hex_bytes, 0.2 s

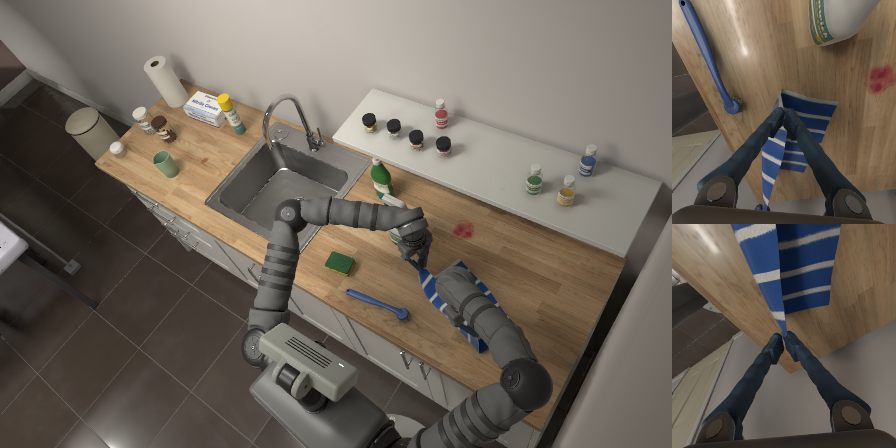R 61 1466 564, 18 98 -10, 86 -10 50, 2. L -79 1469 796, 0 100 0, 84 0 55, 1. Camera 2527, -19 81 55, 97 23 0

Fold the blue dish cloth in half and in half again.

8119118B889E7EE98FFFF7D494289E7F381668AF60
